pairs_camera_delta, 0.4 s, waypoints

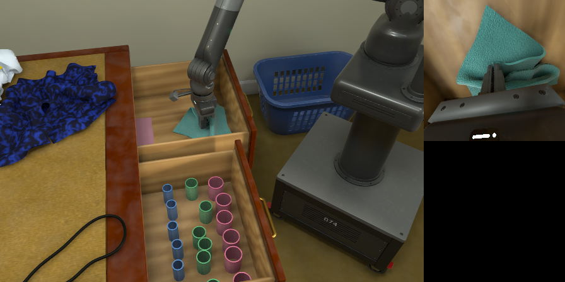R -32 -58 1368, -1 69 73, -33 -69 64, 3. Camera 977, 0 -69 -73

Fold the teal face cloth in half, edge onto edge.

position x=+0 y=-4 z=-2 rotation rx=+0.0 ry=+0.0 rz=+0.4 grip=-3
